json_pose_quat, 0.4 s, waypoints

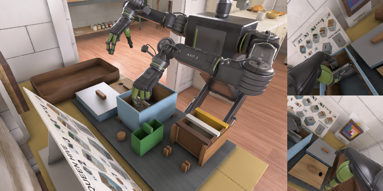R 440 -249 239, 0 0 -100, 100 0 0, 96, tips 15 -12 123, 23 106 124, 6 106 125, -10 40 66, -21 39 60. L 533 5 122, 6 -2 -100, -100 -5 -6, 24, tips 15 -27 124, 23 -66 125, 6 -66 125, -10 -41 64, -22 -39 58. Base. Camera 909 446 549, -54 -62 -57, -75 66 0
{"right": {"position": [0.440, -0.249, 0.239], "rotation": [0.002, -0.707, -0.707, 0.000], "gripper": 0.096, "thumb": [0.015, -0.012, 0.123], "index": [0.023, 0.106, 0.124], "middle": [0.006, 0.106, 0.125], "ring": [-0.010, 0.040, 0.066], "little": [-0.021, 0.039, 0.060]}, "left": {"position": [0.533, 0.005, 0.122], "rotation": [0.014, -0.724, 0.689, -0.030], "gripper": 0.024, "thumb": [0.015, -0.027, 0.124], "index": [0.023, -0.066, 0.125], "middle": [0.006, -0.066, 0.125], "ring": [-0.010, -0.041, 0.064], "little": [-0.022, -0.039, 0.058]}, "base": [0.000, 0.000, 0.000]}

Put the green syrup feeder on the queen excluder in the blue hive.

{"left": {"position": [0.538, 0.013, 0.143], "index": [0.023, -0.066, 0.126], "ring": [-0.010, -0.040, 0.066], "little": [-0.021, -0.040, 0.059]}}
